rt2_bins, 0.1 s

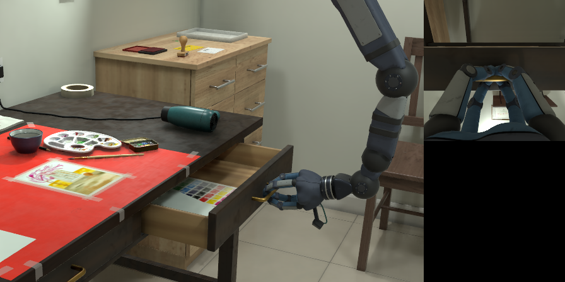R 79 6 669, 96 1 -29, 20 71 68, 0, tips 0 -7 144, 5 1 145, 0 7 144, -7 -1 144. Base. Camera -399 1437 1290, 39 -87 -31, -91 -42 4

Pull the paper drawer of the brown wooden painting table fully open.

0 111 128 128 128 133 128 255 128 128 128 128 128 128 128 128 128 128 128 128 128 128 128
